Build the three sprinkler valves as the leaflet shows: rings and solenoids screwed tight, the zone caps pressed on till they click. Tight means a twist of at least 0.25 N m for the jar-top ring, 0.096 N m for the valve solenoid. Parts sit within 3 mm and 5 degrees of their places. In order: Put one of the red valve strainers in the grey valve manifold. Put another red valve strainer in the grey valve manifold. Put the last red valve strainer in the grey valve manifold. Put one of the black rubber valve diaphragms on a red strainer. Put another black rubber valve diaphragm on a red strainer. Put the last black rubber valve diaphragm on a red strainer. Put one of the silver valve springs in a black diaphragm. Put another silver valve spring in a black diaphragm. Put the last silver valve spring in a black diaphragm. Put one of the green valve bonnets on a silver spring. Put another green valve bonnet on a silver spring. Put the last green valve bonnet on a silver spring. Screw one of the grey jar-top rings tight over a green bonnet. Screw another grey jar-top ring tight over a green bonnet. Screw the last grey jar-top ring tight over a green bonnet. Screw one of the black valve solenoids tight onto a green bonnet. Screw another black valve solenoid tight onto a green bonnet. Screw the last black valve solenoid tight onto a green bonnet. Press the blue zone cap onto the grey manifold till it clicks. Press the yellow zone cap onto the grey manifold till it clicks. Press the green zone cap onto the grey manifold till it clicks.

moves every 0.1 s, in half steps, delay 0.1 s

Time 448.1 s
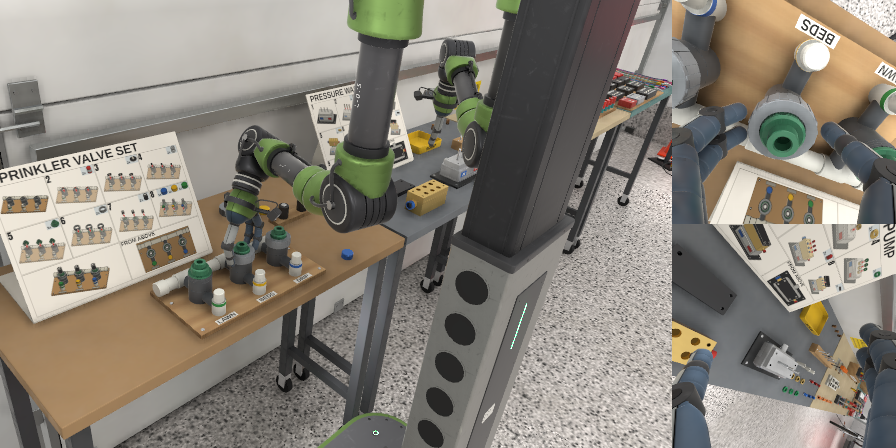C530 R582635644492571570492429570126t500425646i512574647m488574647e594610536 L465678514500600499462499408057t500538646i512464647m488464647e520610460

Lt500488500i500512500m500512500
Lt500498499i500502499m500502499
Lt500493498i500505499m500505499
Lt500487496i500509497m500509497
Lt500486497i500510498m500511498
L501498498502504501500t500486497i500511498m500512498
L501498498502512501500
L501498498500522500500
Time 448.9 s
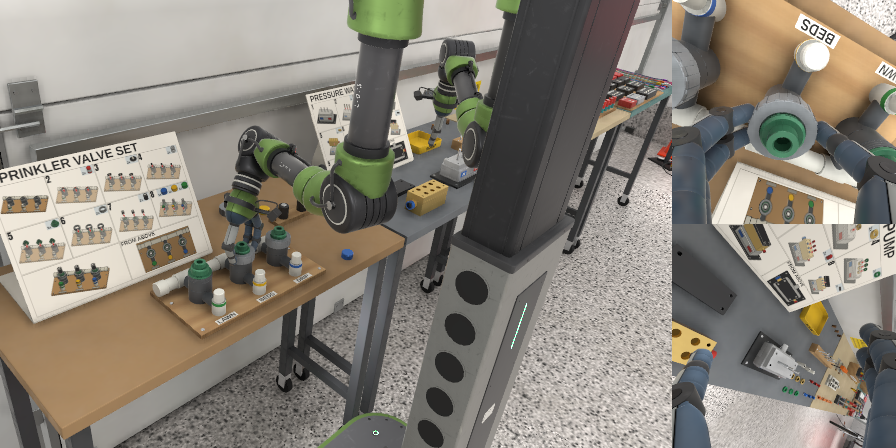C530 R582635644492571570492429570126t500425646i512574647m488574647e594610536 L465678514500600500460500409050t500533645i512467647m488466647e520610460

L501498498500534500500
L501498498500542500500
L503498499500546500500
L503498499500548500500
L503498499500548500500
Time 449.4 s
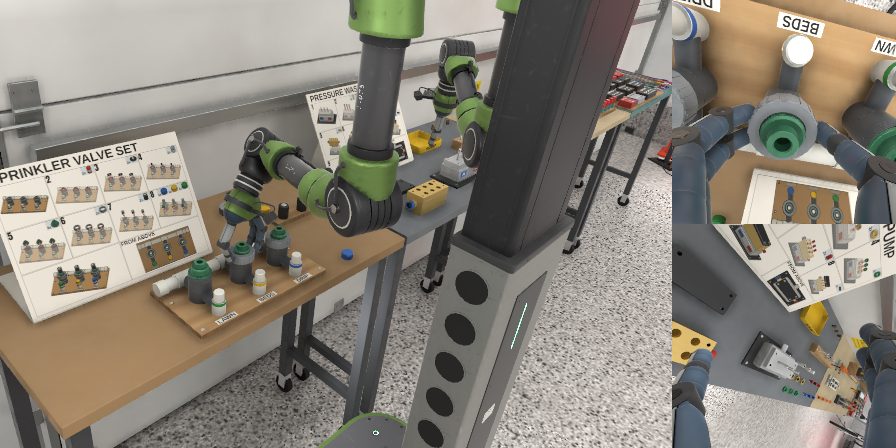C530 R582635644492571570492429570126t500425646i512574647m488574647e594610536 L465678514500600500439500421050t500534645i512467647m488467647e522610457

L501498498500550500500
L502498497502550501500
L501498498502550501500
L501498498502548501500
L501498498500548500500
